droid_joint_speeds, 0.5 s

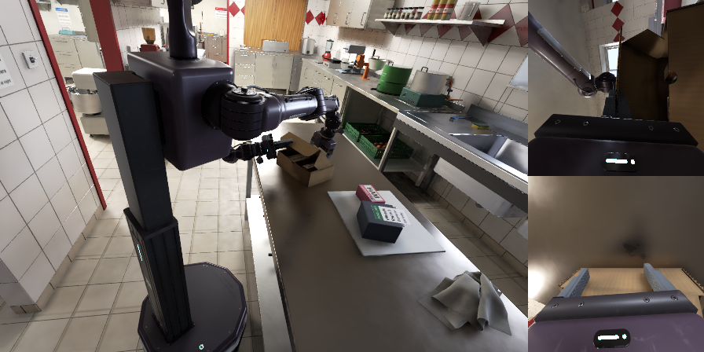R joints 88 0 -121 25 -65 35 134, 674 -102 55, 3 19 -98, -18 -96 -20, 100. L joints 53 31 -114 93 66 1 -48, 513 -48 155, 67 -67 32, 38 -6 -92, 2. Torso joints 791. Base. Camera -288 -651 604, 62 57 -54, 72 -69 8

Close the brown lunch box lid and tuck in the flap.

[0.00, -0.01, -0.01, -0.01, 0.00, 0.01, 0.00, 0.09, -0.01, 0.00, 0.00, -0.01, 0.01, 0.00, 0.00, 0.62, 0.000, 0.000, 0.000, 0.000]
